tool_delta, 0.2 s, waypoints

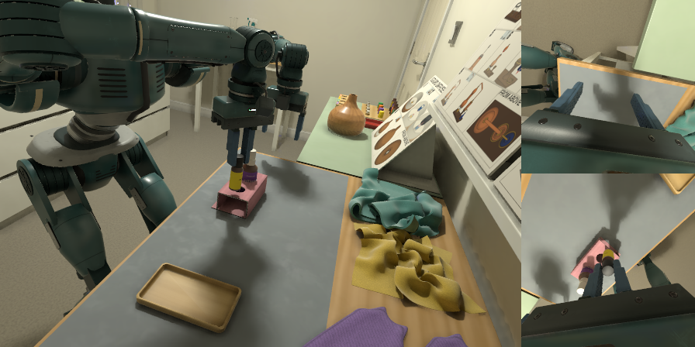R -6 279 580, -1 100 -1, -81 -1 -59, 20. L 103 321 875, 0 100 0, 94 0 -33, 87. Base. Camera 412, 6 47 88, 99 -14 0

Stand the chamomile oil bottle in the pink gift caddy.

R488482505501500500491 L500500500
